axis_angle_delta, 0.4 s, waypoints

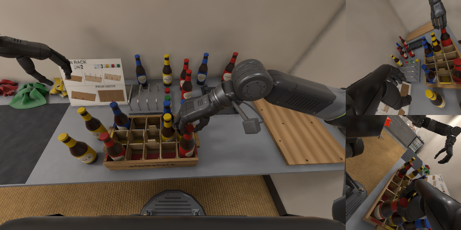R 304 -54 1046, 5 4 -100, -3 100 4, 18, tips 15 30 124, 22 63 126, 4 64 125, -13 57 122, -28 60 109. L 443 381 1144, 5 -7 -100, -57 82 -9, 40, tips 15 -19 125, 21 -74 125, 4 -74 126, -13 -75 122, -28 -76 110. Base. Head 0 52. Camera 73 2 1423, 61 0 -79, 0 -100 0

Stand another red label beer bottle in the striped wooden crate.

right position: 0.0 0.1 -2.0; rotation: 0.79 -0.60 -0.09 0.1; gripper: 0.4; thumb: 0.1 1.5 -0.5; index: -0.1 -0.8 -0.2; middle: 0.0 -0.7 -0.3; ring: 0.0 0.0 0.0; little: 0.0 0.0 0.0
left position: 0.0 0.0 0.0; gripper: 4.0; thumb: 0.0 0.0 0.0; middle: 0.0 0.0 0.0; ring: 0.0 0.0 0.0; little: 0.0 0.1 0.0
base: 0.0 0.0 0.0
head: -0.1 0.0
